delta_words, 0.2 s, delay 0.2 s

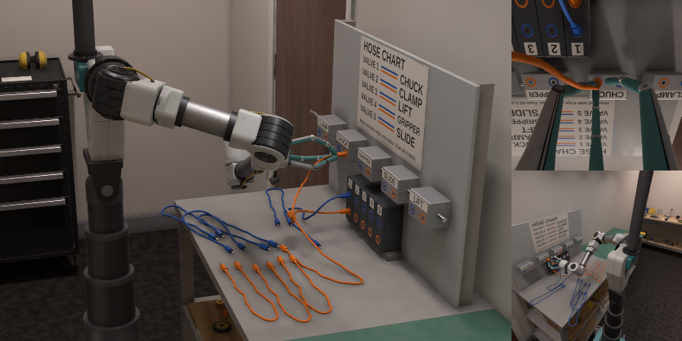R 229 810 2338, 95 12 28, -19 -49 85, 13, tips 0 -6 202, 21 14 200, -6 1 199. Base. Camera 1025, 0 34 94, 100 -1 0

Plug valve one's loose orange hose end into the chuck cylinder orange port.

R left 4 up 10 near 4 cw 1 open 2t500498497i500500500m502504501 B500500500
